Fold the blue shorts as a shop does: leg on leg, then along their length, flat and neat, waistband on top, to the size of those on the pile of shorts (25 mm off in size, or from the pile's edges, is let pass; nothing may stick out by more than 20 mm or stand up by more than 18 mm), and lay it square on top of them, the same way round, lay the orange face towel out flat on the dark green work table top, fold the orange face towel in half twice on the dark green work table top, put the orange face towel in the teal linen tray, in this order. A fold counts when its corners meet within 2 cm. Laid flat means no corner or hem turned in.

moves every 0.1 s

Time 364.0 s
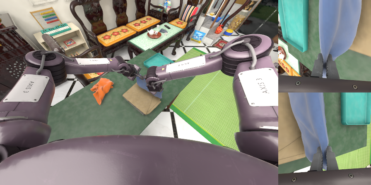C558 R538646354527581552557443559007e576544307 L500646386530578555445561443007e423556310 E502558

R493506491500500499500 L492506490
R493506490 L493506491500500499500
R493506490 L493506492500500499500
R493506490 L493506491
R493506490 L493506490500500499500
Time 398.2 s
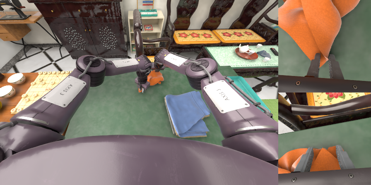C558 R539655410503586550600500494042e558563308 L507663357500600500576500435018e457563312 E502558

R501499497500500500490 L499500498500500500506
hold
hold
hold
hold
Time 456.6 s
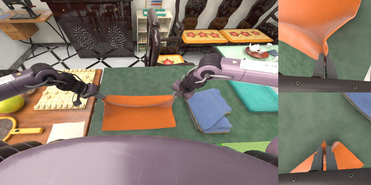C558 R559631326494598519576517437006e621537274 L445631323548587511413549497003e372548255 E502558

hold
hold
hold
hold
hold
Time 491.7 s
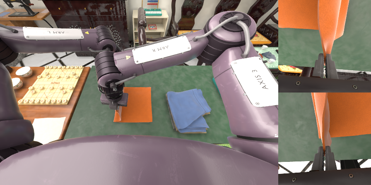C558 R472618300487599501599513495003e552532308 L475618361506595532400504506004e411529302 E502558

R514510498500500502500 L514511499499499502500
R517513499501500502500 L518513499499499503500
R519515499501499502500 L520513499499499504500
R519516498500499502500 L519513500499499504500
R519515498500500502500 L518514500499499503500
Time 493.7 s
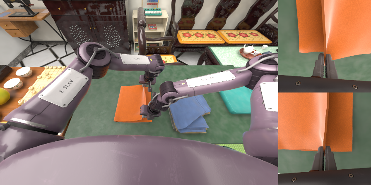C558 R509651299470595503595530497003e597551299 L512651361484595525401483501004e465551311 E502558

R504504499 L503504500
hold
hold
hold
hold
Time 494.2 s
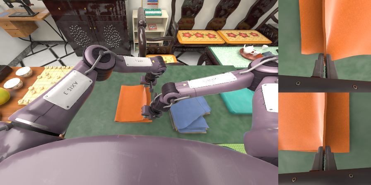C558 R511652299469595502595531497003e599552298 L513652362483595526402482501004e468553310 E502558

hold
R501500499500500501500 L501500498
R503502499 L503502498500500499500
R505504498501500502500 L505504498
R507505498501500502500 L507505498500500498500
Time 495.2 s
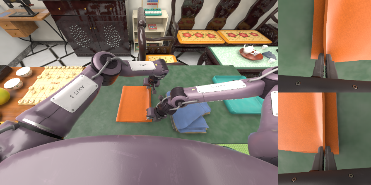C558 R517657298464593503593536497003e607555291 L520658361487596525401486502004e472557309 E502558

R508505498501500502500 L509504498500500499500
R509504498 L508503498500500499500
R509504498 L507503498
R506503498 L505503499e509511494
R504502499500500500514 L503502499500500500515
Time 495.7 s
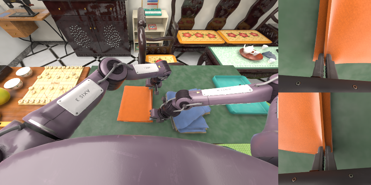C558 R522660297462593503593538497003e611556287 L524660361488596525401487502004e477561306 E502558

R502501499500500500506 L501501498500500500505
hold
hold
R499499499500500500495
L498499499500500500495
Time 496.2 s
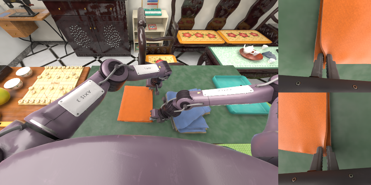C558 R522660297462592503592538497008e612556286 L525660361488596525401487502007e478562306 E502558

R499499499500500500495
hold
R499499499500500499508 L499499499501500499509
hold
R499500500500500500500 L498499499500500500500
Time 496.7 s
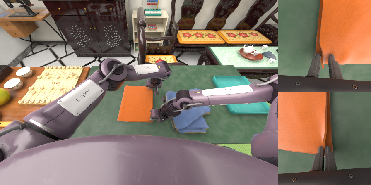C558 R522660297463593503593537497003e612556287 L525660361488596526401488502016e477561306 E502558

hold
hold
R499499499
hold
R500497499 L499496498
R502494499500500500503 L500493498500500499503
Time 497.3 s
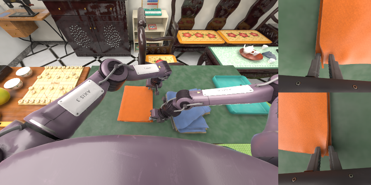C558 R522660297462593503593538497016e612556286 L525660361488596525401487502016e477561306 E502558

R504490499 L501490498500500498500
R505487499500500499507 L502488496500500497507
R505483500500502497500 L499484495499500497500
R506478503499504494512 L494479496499500497504
R506473505497506492500 L490476496498501497500
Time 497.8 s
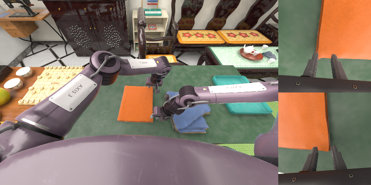C558 R526651298466594503594534494028e614551284 L525652360493597525400492502027e470556310 E502558

R507471506497507490500 L488476495497501497500
R506476504497506491500 L489480496
R505483502498504494500 L492485497499500499500
R503491500499502497500 L497492498
R501496499500501499505 L499497499499500500506
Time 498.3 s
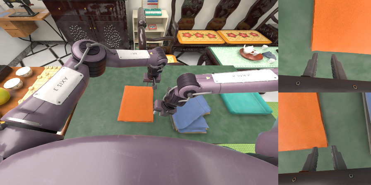C558 R529641300479598502596522484028e611543287 L521643359496598522400495503027e462549312 E502558

R499499499
L498499499
hold
R499500499500500499504 L498499499501500499506
R499500499500500499497 L499499499501500499496
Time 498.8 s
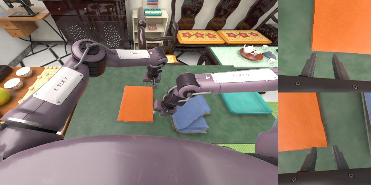C558 R529640300479598502596521484033e610543288 L521643358496598521400495503033e461549312 E502558

R499499499500500500500 L500499499500500500500
hold
hold
hold
L498499499
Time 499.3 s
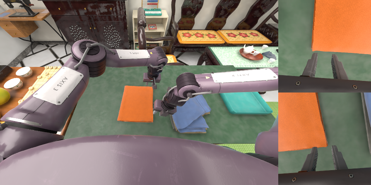C558 R529640300479598502596521484030e610543288 L521643358496598521400495503030e462549312 E502558

hold
L498499499
R498500499 L498499499
hold
hold
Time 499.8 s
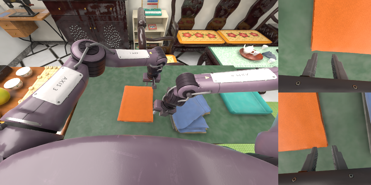C558 R529641300479598502596521484030e610543288 L521643359496598521400495503030e461549312 E502558

hold
R500499503499503500500 L495499500499497499504
R500499508499507499505 L490499500499492499503
R500499514498510498500 L484499501498487498500
R500500518497513498504 L481499501498484497505
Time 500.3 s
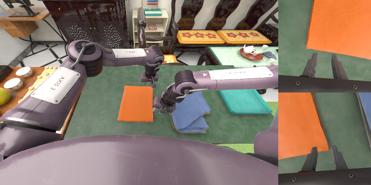C558 R529640305481598502594519472030e609543289 L516643359496598518401498489032e458550313 E502558

R500500520497515498500 L479499502497483497500
R501499520497515497504 L479500501497483497504
R501499519497514497500e490497509 L479500501497483497500
R501499519497514498504 L479499500497483497500
R501499520498515498500 L480499500497483497500e488498501
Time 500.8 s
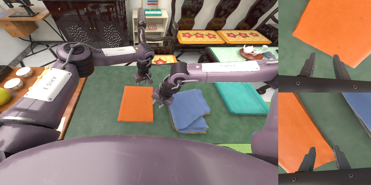C558 R530641315485599500585513448038e605543293 L506643360496599512408501460037e449552314 E502558

R501499519498515497500 L479500500497483497503
R502499519497514497500e493501507 L479498501497482497500e489493500
R501499520497514498503 L480499501497482497500
R501500521497515498500 L481500502498483498500e491498500
R499501522497515498500 L482502502497483498500
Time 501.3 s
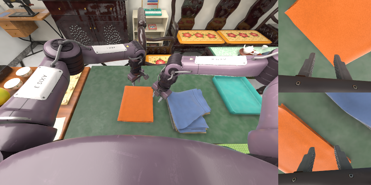C558 R531641326489599498567506426041e600544297 L496644361498600506426503432040e442549314 E502558

R498504522497515497500 L483503502497483498500
R497507523497516497500 L483505501497484499505e497503501
R496508525497516497500 L484506501496484500500
R496508525497517496500 L486506501496484501500e506505500
R495510526497517496500e470508514 L487508501496484501500
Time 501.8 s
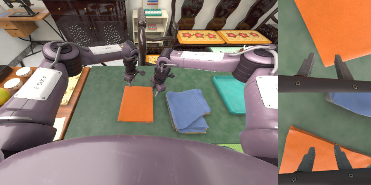C558 R529645341494600494538497408041e589547303 L487647363498600498454498411045e440551314 E502558

R494510526497517497500 L487507502496485501500
R494510527497517497500 L487509501496485501500
R495512526497517496500 L488510501496484501500
R495512527497517496500 L488510501495484501500e516509500
R495511525497516497500 L488509501496485502500
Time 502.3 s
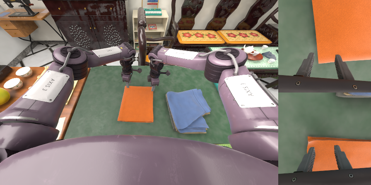C558 R526652357498599488506488401041e570553308 L480653364498599489482489402045e443555313 E502558

R495508520498513498500 L490506501497488501503
R497506514499510498500 L493504499498491501500
R499502506 L496502498
L499500497500499500495
R502499498
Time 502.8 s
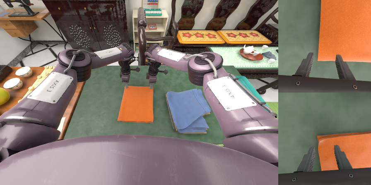C558 R525654362498599487495486401041e557558309 L477654365499599486493486401048e446558313 E502558

R501499498500500500500
hold
hold
hold
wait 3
R502499497 L501499497
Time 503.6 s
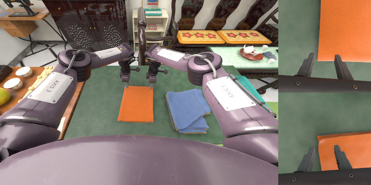C558 R525654362499599486495486401041e557558309 L478654365499599486493486401043e446558313 E502558

R503499496
L501499497
hold
hold
hold
R500501497 L499501497
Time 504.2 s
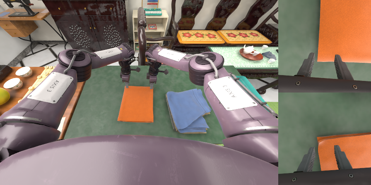C558 R526654362499599486495486401041e558558309 L478654365499599486493486401043e446558313 E502558

R500504497 L499504497
R500507497 L499507497
R499508496 L499509497
R499509496 L499509498
R499509497 L499508498
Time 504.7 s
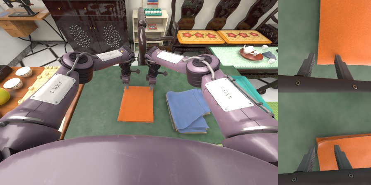C558 R525658362499599486495486401041e556560309 L478658364499599486493486401043e447560313 E502558

R499509497 L498508498
R499508497 L498508497
R500507497 L499506497
R500504497500501500496 L500504498500500500495
R500502496 L500503497
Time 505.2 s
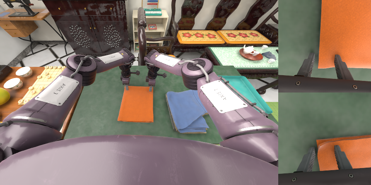C558 R525662362499599486494486401042e554563308 L477662365499599486493486401042e449563313 E502558

R500503496500500500494 L499503496500500500494
R500502496
R500502495 L499503495
R500502496500500500494 L500503495499500500494
R500502495 L500503494
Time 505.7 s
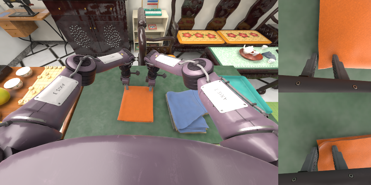C558 R525662361499599486494486401031e554563309 L477662365499599486493486401032e448563313 E502558

R500502496500500500494 L499502495500500500494
R500502496 L499502494
R501502496501500500494 L499503495500500500494
R501501496 L499502496
R501502497500500500496 L499502497500500501494
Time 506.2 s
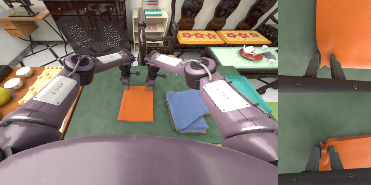C558 R524662361498599487494487401020e556563309 L477662364499599486493486401023e446563313 E502558

R501502497500500500494 L499502496
R501502497500500500494 L499502497500500500494
R501502497 L499502497
R501502497501500500496 L500503497501500500495
R500502496
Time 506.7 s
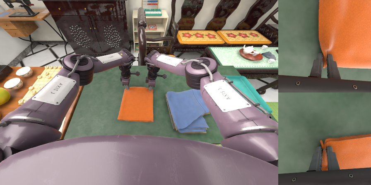C558 R524662360498599486494486401010e557562309 L477662363499599486493486401010e445562313 E502558

R501502497500500500497 L499503497500500500497
R501502497
R501503497500500499497 L499503497500500500497
L499503496
hold
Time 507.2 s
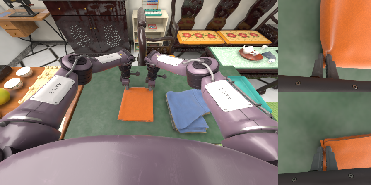C558 R524662359499599486494486401006e558562309 L477662363499599486493486401005e444562313 E502558

hold
hold
R501503498500500500504 L499503497500500500504
hold
hold
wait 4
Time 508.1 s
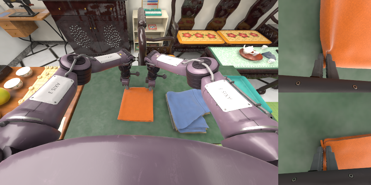C558 R524662359499599486494486401006e558562309 L477662363499599487493487401006e444562313 E502558

R501501497501500500500 L499501496
R501498496 L499499495500500501500
R501495494501500500500 L499496493501500501500
R502492493502500500500 L498492492502500500500e488492501
R501489492 L498489492
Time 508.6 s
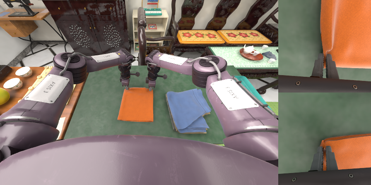C558 R524660357499599488494488401006e563560308 L477661360499599488493488401006e439559313 E502558

R500487492502500500500 L499488492502500500500
R500487491503500499500 L499488490503500500500
R500488488503500500500 L499488488503500500500
R499487485504500500500e517490498 L498487485504500500500
R499486484505500500500 L499486483504500499500
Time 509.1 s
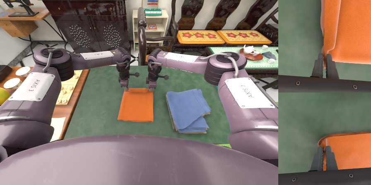C558 R524654352499600494494494400006e573555308 L476654355499600494493494400005e428555311 E502558

R498487483504500499500 L499486482504500499500
R499487483504500499500 L498487483504500500500
R499487483505500500500 L498487483505500500500
R500487483505500500500 L499487482505500500500
R500486483504500499500 L500487482505500500500
